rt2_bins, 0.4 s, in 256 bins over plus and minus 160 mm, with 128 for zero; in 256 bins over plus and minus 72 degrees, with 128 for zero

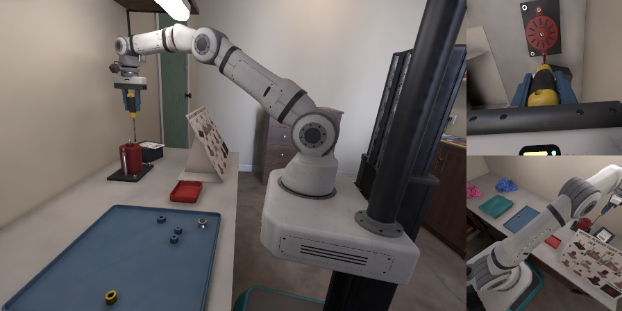R 750 -175 1048, 0 1 -100, 99 15 0, 33. Base. Camera 156 613 1164, 19 -93 -31, -97 -22 6

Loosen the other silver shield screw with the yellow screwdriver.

0 128 127 129 128 128 128 199 128 128 128
